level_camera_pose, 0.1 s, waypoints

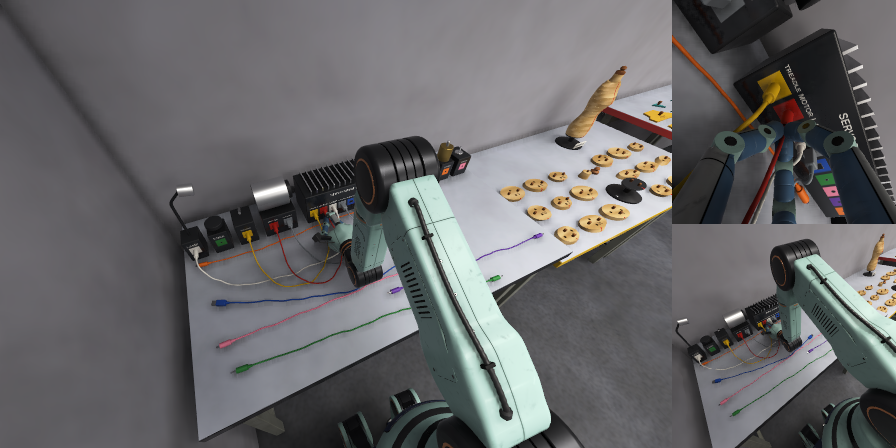R -23 635 591, -39 18 90, 73 -53 42, 2, tips 0 -9 148, 7 4 146, -8 5 147. Base. Camera 681, 0 75 67, 100 0 0
R494659398461518590573447542002t500500500i500500500m500500500 B500500500

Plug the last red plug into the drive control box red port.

R493659399461518590573447542001t500503499i498499499m505494496
